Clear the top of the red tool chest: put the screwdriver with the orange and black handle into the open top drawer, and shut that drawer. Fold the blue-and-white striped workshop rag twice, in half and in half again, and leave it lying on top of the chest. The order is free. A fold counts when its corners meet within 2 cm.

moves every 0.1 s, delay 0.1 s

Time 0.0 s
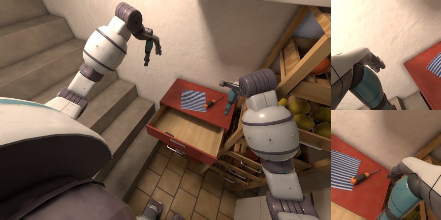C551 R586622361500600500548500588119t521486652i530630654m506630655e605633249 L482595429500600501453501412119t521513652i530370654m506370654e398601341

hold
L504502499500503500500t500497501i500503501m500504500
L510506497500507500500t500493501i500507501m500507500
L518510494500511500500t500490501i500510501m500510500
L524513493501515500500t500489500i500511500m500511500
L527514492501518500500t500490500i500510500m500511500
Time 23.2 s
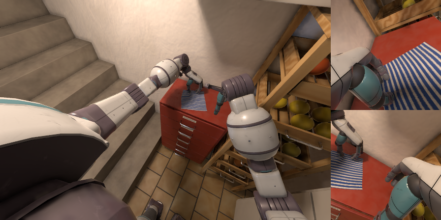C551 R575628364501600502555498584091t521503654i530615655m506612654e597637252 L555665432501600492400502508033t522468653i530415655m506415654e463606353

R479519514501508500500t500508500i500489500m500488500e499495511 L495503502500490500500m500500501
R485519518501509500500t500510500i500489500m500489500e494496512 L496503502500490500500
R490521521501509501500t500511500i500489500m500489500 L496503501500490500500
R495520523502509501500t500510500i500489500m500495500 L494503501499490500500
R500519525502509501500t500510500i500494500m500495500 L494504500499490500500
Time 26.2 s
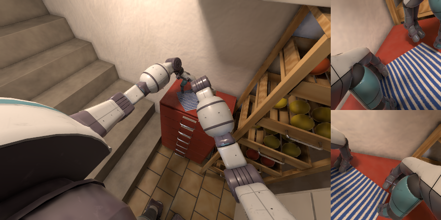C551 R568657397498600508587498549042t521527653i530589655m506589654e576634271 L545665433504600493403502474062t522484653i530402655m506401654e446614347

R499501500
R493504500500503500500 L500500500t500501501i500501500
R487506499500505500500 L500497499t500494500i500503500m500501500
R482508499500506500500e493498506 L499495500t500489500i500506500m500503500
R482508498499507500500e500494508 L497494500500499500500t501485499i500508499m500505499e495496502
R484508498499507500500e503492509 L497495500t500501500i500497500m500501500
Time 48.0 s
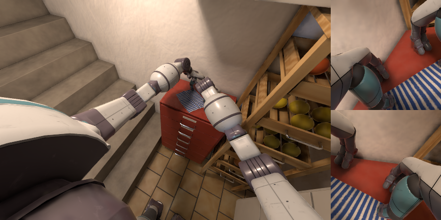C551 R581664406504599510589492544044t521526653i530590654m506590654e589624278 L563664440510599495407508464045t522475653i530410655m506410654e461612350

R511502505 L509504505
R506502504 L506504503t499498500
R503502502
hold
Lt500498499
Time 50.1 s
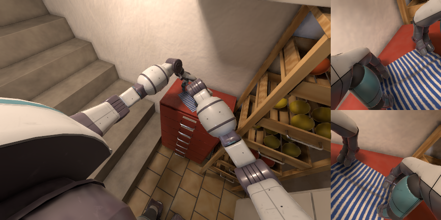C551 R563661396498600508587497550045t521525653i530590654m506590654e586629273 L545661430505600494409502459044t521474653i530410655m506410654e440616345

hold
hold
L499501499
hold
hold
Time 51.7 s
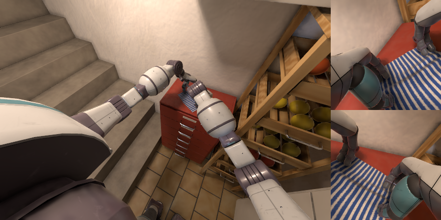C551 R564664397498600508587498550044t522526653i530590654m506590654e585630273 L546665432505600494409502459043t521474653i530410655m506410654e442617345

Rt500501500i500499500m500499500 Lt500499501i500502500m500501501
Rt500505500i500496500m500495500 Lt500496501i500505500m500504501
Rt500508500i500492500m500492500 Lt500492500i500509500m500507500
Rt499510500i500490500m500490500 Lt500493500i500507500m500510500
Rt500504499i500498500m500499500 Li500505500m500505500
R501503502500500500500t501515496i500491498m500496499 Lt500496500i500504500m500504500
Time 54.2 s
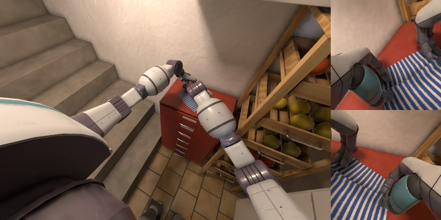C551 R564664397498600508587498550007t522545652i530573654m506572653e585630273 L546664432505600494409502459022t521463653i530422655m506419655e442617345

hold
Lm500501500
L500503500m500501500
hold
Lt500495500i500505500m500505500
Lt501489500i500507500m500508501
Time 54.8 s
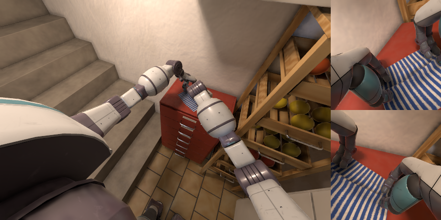C551 R564664397498600508587498550009t522544653i530574654m506572654e585629273 L546664431505600494409502459020t521463653i530422655m506422655e441617345

Rt500498501 Li500507500m500508501
Li500507500m500506500
hold
Rt500499500
hold
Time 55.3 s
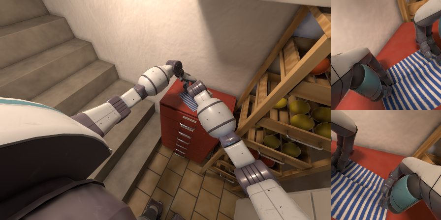C551 R564664397498600508587498550009t522544653i530574654m506572654e585629273 L546664431505600494409502459001t522453653i530432655m506432654e441617345

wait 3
Rt500504501i500493500m500496501
hold
Rt500504500i500493499
Ri500499500
hold
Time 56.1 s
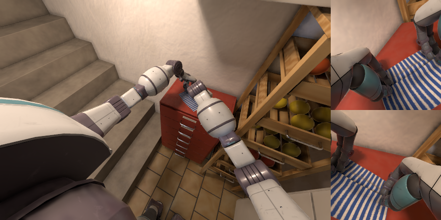C551 R564664397498600508587498550000t522548653i530567654m506567654e585629273 L546664431505600494409502459000t522452653i530432655m506432654e441617345

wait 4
R500498500 L500498500
R500494500 L500494500
R500490501 L500490500
R500489500 L500489500
R500491499 L500491499
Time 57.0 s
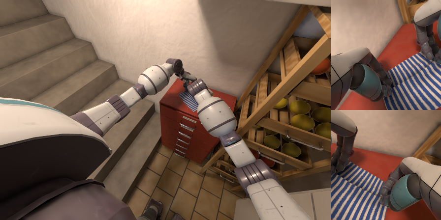C551 R564661397498600508587498550000t522548653i530568654m506568655e585629273 L545661431505600494409502459000t522452653i530432655m506432654e440616345

R500493500 L500492499
R500495501
L500499501
hold
R500501499
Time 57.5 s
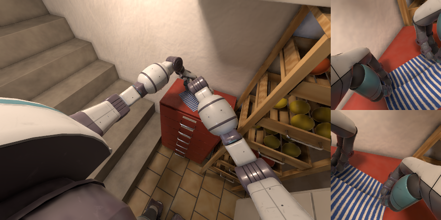C551 R564658397498600508587498550000t522548653i530568654m506568655e586628274 L545659431505600494409502459000t522452653i530432655m506432654e440615346

hold
hold
hold
R500502500
hold
R500501499
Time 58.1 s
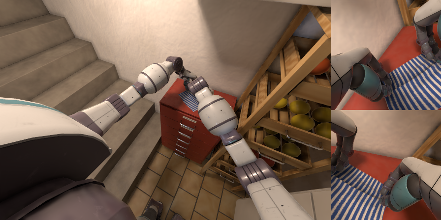C551 R564658397498600508587498550000t522548653i530568654m506568655e586628274 L545659431505600494409502459000t522452653i530432655m506432654e440615346

hold
hold
R498501499502500496500t500496500i500504500m500504500 L498501499501500497500t499504500i500496500m500496500
R497502499504500493500t500494500i500506500m500506500 L496502498503499494500t499506500i500494500m500494500
R495503498506501491500 L493503497504499491500
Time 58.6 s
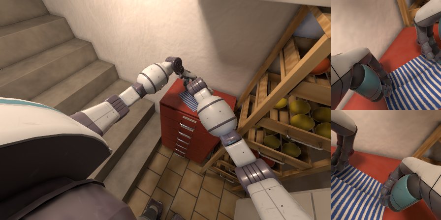C551 R564658396501600510586494550003t522547653i530570654m506570655e585629273 L545659431508600495409505459003t522454653i530431655m506430654e439616345

R496502498506501490500 L493503497504499490500
R497505498504500492500 L495504498503499492500
R499507500502500496500t500499500 L498506498502499494500
R500508500e501500499 L499507499
R500509500 L500508499
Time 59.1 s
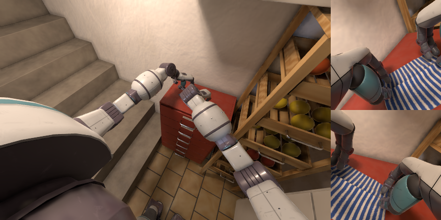C551 R563661396514598517585480548011t522542653i530574654m506574655e585630271 L543660430522598501411520458012t521458653i530426655m506426654e432622339

R500508500 L500507500
R498507499500500500500 L500508500
R495504498 L499507499
R494503497 L497505498
R493502496 L495503498
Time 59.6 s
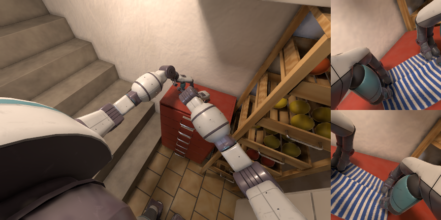C551 R562663396514598517585479548010t522543653i530574654m506574655e585631271 L543664430522598501411520458011t521458653i530426655m506426654e432623338

R492502496 L494502497
R492502496t499497501 L494502497
R493502496 L493502497t500503501
R493502496t499496502 L493502497
R493502497 L493502498t500504501
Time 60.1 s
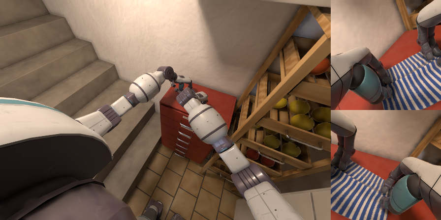C551 R558664394514598517585479548010t522544653i530574654m506574655e583632270 L540664428522598501411520458009t522456653i530426655m506426654e429624336

Rt499494502 L496502499t499505501
Rt499494501
Rt499493501 Lt499505501
Lt499505501
Rt499493501 Lt499506501
R500503500499500502500t499493501 L500503501499501502500
R500503500497500504500t499493501 L500503501498501505500
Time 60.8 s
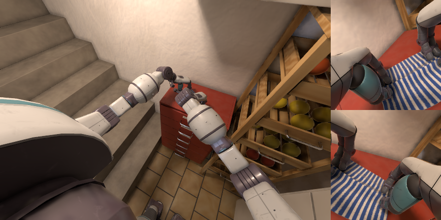C551 R557663393514598517585480548011t521543653i530574654m506574655e582633270 L539664428522598501411520458011t522457653i530426655m506426654e428624336

R501504501496499506500t499493501 L501503501497501507500
R502504502495499507500 L501504502496500508500t499505502
R502504501496500507500e503498502 L501504501497500507500
R501504501497500505500 L500504501498500506500
Rt500497501
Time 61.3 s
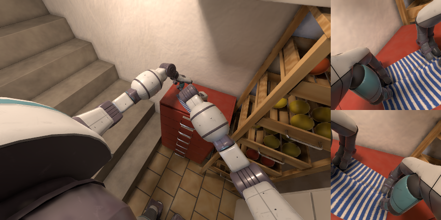C551 R557664393503599511587492549013t521541653i530574654m506574655e582632271 L539664428511599496410508458012t521459654i530426655m506426654e431620340

R500503501499499501500t501503499i499499499m500498499 L500504501499500501500
Rt501508498i499496499m500497499
hold
Rt501507498i500496499 Lt500504500
Rm500499500 Lt500498499i499512496m500513494
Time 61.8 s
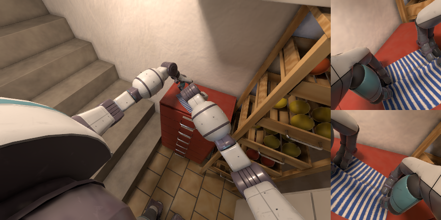C551 R557664393500600510586495550004t522546652i529571653m506571653e583632271 L539664428508600495409505458012t521459654i530426655m506426654e433619341

Rt500501500i500499500 Lt503483496i499514495m501514493
Rt500498501i500501501m500500501 Lt503482496m501513493
Ri500502501m500501501 Lt502484496i500507496m501506496
Rt499497501 Lt502486496
Lt502489497
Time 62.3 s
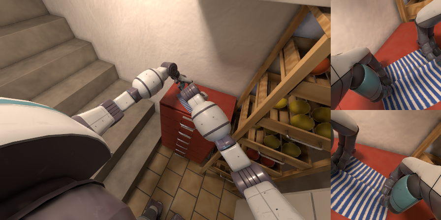C551 R557664393501600510586495550002t522548651i529571654m506570653e583632271 L539665428508600495409505458000t522452653i530434652m507440647e433619341

Rt499497501i500501501 L499502500t501491497
hold
Rt500498501
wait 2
Rt500497501i500488496m500489494
Rt503517496i500488495
Rm500491494
Ri500494497m500496496
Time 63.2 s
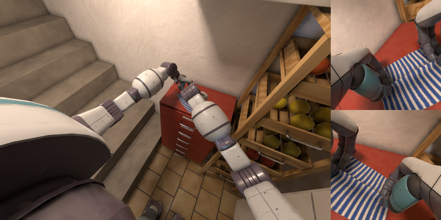C551 R557664393500600510586495550000t522548653i530565652m506561649e583632271 L539665428508600495409505458000t523451653i530434652m507440647e432620341

Ri500492496
hold
hold
Ri499490495
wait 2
R501497500 L500498500
R501493500m501498499 L500493500
R500489500 L500489501
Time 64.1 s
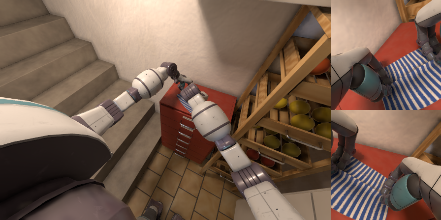C551 R557663393500600510586495550000t522551652i530568652m506560647e583632271 L539664427508600494409505458000t523452653i530434652m507440647e432619341

R499489500 L500489500
R499490500 L500491499
R500491500 L500491500
L500494501
R500499500
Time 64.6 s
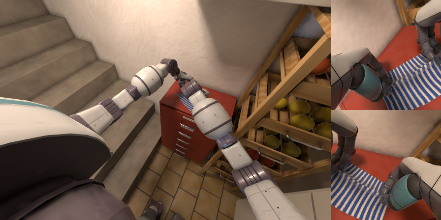C551 R557658393500600510586495550000t522551653i530568652m507560647e583631272 L539658428508600495409505458000t523452653i530434652m507440647e432618342

hold
hold
hold
hold
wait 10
R499492500 L500491500
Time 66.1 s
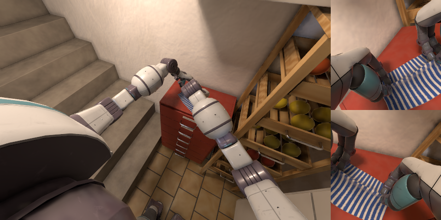C551 R557658393500600510586495550000t522551653i530568652m507560647e583630272 L539658427508600495409505458000t523452653i530434652m507440647e432618342

R499483500 L499482500500501501500
R498477501500500501500 L498477501
R498478500499501501500e501492508 L498479500499500501500
R496478499498501502500e501492509 L496479499498500502500
R494478500498500503500 L494478500498500503500
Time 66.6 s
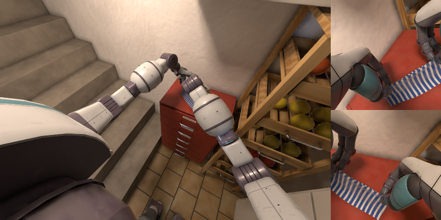C551 R556649393500600509587496550000t522551653i530568652m507560647e584628275 L538650428507600494409504459000t523452653i530434652m507440647e431615345

R490481499497500505500 L490481500497500505500
R487484498496500506500 L487484498497500506500
R483489498496500506500 L483488497497500507500
R479495497497500506500 L479495496496500507500
R479500496497500506500 L478500497496500506500
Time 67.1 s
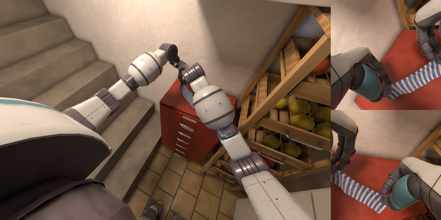C551 R550640392491599504586506550000t522551653i530568652m507560647e580626280 L532640427498599490409494459000t523452653i530434652m507440647e429609348

R481500497497500505500 L482500497497500505500
R490500498 L490500498
R497500499
hold
hold
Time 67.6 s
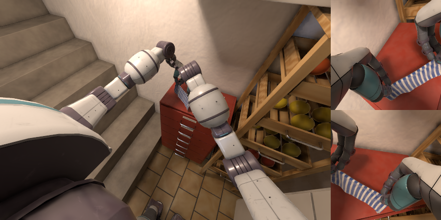C551 R542640390484599501586513549000t522551653i530568652m507560647e575627281 L524640425491599486410486459000t523452653i530434652m507440647e425607349

hold
L499500500
R499500501
hold
hold
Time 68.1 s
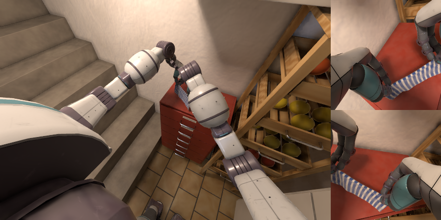C551 R542640390484599501586514549000t522551653i530568652m507560647e575627281 L524640425491599486410486459000t523452653i530434652m507440647e425607349

hold
hold
hold
hold
hold
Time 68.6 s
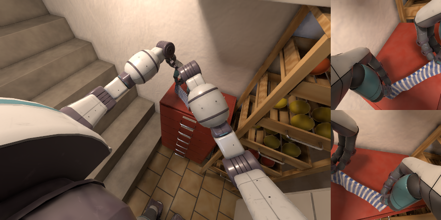C551 R542640390484599501586513549000t522551653i530568652m507560647e575627281 L524640425491599486410486459000t523452653i530434652m507440647e425607349

hold
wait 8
R504504502500500501500 L504505502
R509508504 L508509504
R512510505 L512510506499500501500
R512508507500500501500 L513507507
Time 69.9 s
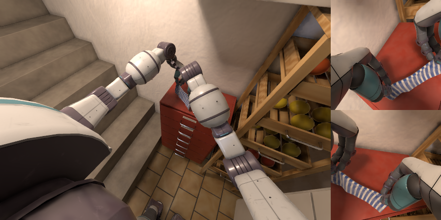C551 R544641391483599501586514549000t522551653i530568652m507560647e575627281 L526642426491599486410486459000t523452653i530434652m507440647e427608349

R512507507e507497500 L513506507500500502500
R513507506499500501500 L511508506500500502500
R513506506499500502500 L512507505
R512506505 L511506505500500501500
R507504503 L507504503
